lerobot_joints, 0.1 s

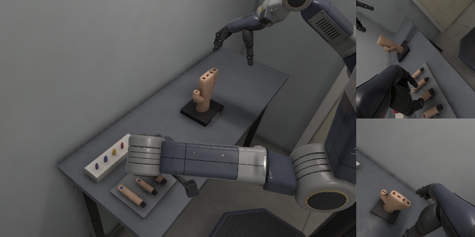R joints -2 0 -18 120 -12 -85 18, 410 -113 247, 0 0 -100, 100 0 0, 96, tips 15 -12 123, 21 106 124, 4 106 125, -13 107 122, -28 104 102. L joints 27 4 2 80 39 -90 -124, 390 243 67, 26 1 -97, -4 100 0, 16, tips 15 -25 124, 15 -68 126, 6 -44 74, -10 -40 66, -21 -39 59. Torso joints 745. Base. Camera 153 576 650, 38 -61 -69, -80 -59 9
{"right_j1.pos": -2.4, "right_j2.pos": 0.2, "right_j3.pos": -18.3, "right_j4.pos": 120.2, "right_j5.pos": -12.3, "right_j6.pos": -85.4, "right_j7.pos": 17.9, "right_grip.pos": 100, "right_thumb_x.pos": 15.0, "right_thumb_y.pos": -12.0, "right_thumb_z.pos": 123.1, "right_index_x.pos": 21.1, "right_index_y.pos": 105.7, "right_index_z.pos": 124.2, "right_middle_x.pos": 4.0, "right_middle_y.pos": 106.2, "right_middle_z.pos": 125.3, "right_ring_x.pos": -12.5, "right_ring_y.pos": 106.7, "right_ring_z.pos": 121.6, "right_little_x.pos": -28.2, "right_little_y.pos": 104.4, "right_little_z.pos": 102.2, "left_j1.pos": 27.0, "left_j2.pos": 4.0, "left_j3.pos": 1.7, "left_j4.pos": 79.6, "left_j5.pos": 39.0, "left_j6.pos": -89.6, "left_j7.pos": -123.7, "left_grip.pos": 17, "left_thumb_x.pos": 15.1, "left_thumb_y.pos": -24.9, "left_thumb_z.pos": 124.2, "left_index_x.pos": 15.1, "left_index_y.pos": -68.3, "left_index_z.pos": 125.8, "left_middle_x.pos": 6.4, "left_middle_y.pos": -43.6, "left_middle_z.pos": 74.3, "left_ring_x.pos": -10.1, "left_ring_y.pos": -40.3, "left_ring_z.pos": 66.1, "left_little_x.pos": -21.2, "left_little_y.pos": -39.2, "left_little_z.pos": 59.4, "t1.pos": 745.2, "forward.pos": 0.0, "left.pos": 0.0, "turn_left.pos": 0.0}

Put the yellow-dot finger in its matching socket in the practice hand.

{"right_j1.pos": -2.4, "right_j2.pos": 0.2, "right_j3.pos": -18.4, "right_j4.pos": 120.2, "right_j5.pos": -12.3, "right_j6.pos": -85.4, "right_j7.pos": 17.9, "right_grip.pos": 100, "right_thumb_x.pos": 14.9, "right_thumb_y.pos": -11.9, "right_thumb_z.pos": 123.1, "right_index_x.pos": 21.1, "right_index_y.pos": 105.6, "right_index_z.pos": 124.2, "right_middle_x.pos": 3.9, "right_middle_y.pos": 106.2, "right_middle_z.pos": 125.3, "right_ring_x.pos": -12.6, "right_ring_y.pos": 106.7, "right_ring_z.pos": 121.6, "right_little_x.pos": -28.2, "right_little_y.pos": 104.3, "right_little_z.pos": 102.2, "left_j1.pos": 27.1, "left_j2.pos": 4.2, "left_j3.pos": 1.9, "left_j4.pos": 75.8, "left_j5.pos": 39.0, "left_j6.pos": -87.0, "left_j7.pos": -126.0, "left_grip.pos": 17, "left_thumb_x.pos": 15.3, "left_thumb_y.pos": -24.4, "left_thumb_z.pos": 124.8, "left_index_x.pos": 15.0, "left_index_y.pos": -68.7, "left_index_z.pos": 125.8, "left_middle_x.pos": 6.4, "left_middle_y.pos": -43.6, "left_middle_z.pos": 73.8, "left_ring_x.pos": -9.7, "left_ring_y.pos": -40.5, "left_ring_z.pos": 65.7, "left_little_x.pos": -20.9, "left_little_y.pos": -39.2, "left_little_z.pos": 60.0, "t1.pos": 745.2, "forward.pos": -0.1, "left.pos": 0.1, "turn_left.pos": 0.0}
